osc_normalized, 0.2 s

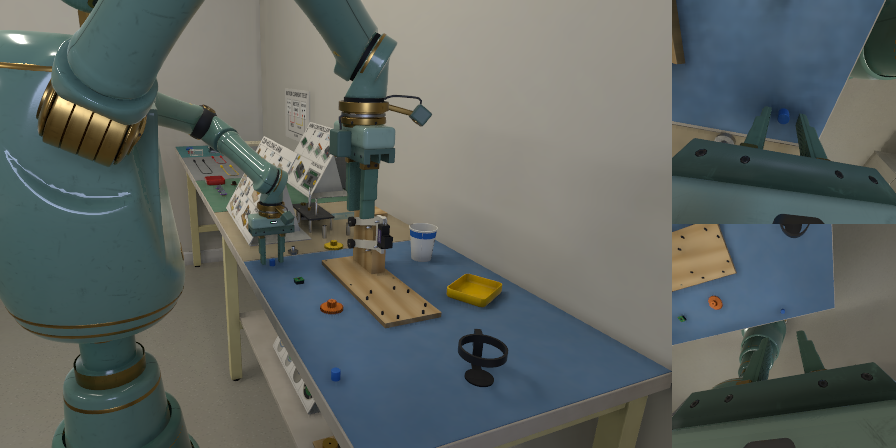R 388 -293 299, 0 0 -100, 0 -100 0, 36. L 387 234 20, -1 0 -100, -100 -1 1, 36. Base. Camera 95 -908 486, 36 88 -30, 93 -38 2

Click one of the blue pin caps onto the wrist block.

[0.000, 0.000, 0.000, 0.000, 0.000, 0.000, 0.35, -0.003, -0.002, -0.031, 0.000, 0.000, 0.000, 0.35, 0.000, 0.000, 0.000]
